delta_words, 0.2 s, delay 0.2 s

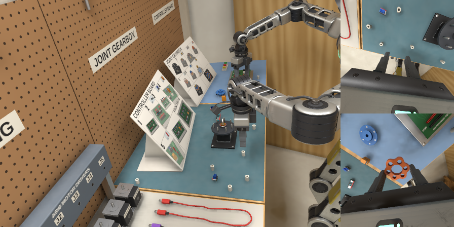R 279 623 1333, 0 100 0, 81 0 59, 65. L 154 596 768, 0 100 0, 25 0 97, 42. Base. Camera 728, -9 50 86, 98 18 0

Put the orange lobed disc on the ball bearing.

R left 1 near 1 close 10 L right 1 near 1 tipaway 0 B500500543
